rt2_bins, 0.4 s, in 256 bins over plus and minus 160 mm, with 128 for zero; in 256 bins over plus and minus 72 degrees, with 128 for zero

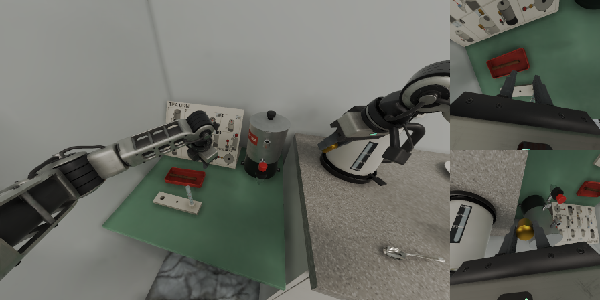R 480 -255 324, 43 18 -88, -27 96 6, 32. L 529 133 175, 28 14 -95, -58 -77 -28, 35. Base. Head 5 40. Camera 125 7 582, 76 7 -64, 9 -100 0

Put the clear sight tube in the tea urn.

0 128 128 128 128 128 128 255 101 131 141 111 121 153 175 128 128 128 128 128
